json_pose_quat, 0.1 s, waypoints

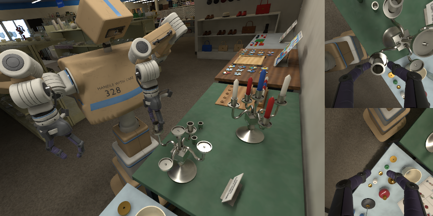R 288 -326 261, 0 0 -100, 62 78 1, 36, tips 0 -27 146, 0 26 146. L 343 -3 229, 0 0 -100, 98 -19 0, 38, tips 0 28 146, 0 -27 147. Base. Camera 799 -281 637, -70 49 -53, 63 77 -12
{"right": {"position": [0.288, -0.326, 0.261], "rotation": [0.001, 0.331, 0.944, 0.002], "gripper": 0.036, "thumb": [0.000, -0.027, 0.146], "index": [0.000, 0.026, 0.146]}, "left": {"position": [0.343, -0.003, 0.229], "rotation": [0.000, 0.770, 0.638, 0.000], "gripper": 0.038, "thumb": [0.000, 0.028, 0.146], "index": [0.000, -0.027, 0.147]}, "base": [0.000, 0.000, 0.000]}

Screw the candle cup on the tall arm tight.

{"right": {"thumb": [0.000, -0.028, 0.146], "index": [0.000, 0.027, 0.146]}, "left": {"position": [0.342, -0.004, 0.230], "rotation": [0.000, 0.596, 0.803, 0.000]}, "base": [0.000, 0.000, -0.001]}
